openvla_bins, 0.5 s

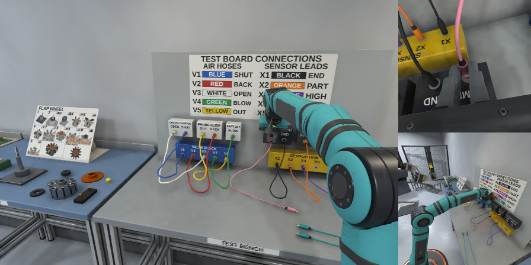R 316 28 1041, 14 68 72, -96 -8 25, 12. Base. Camera 563, -1 -95 -33

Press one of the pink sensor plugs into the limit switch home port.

130 126 134 128 128 128 1 128 128 128
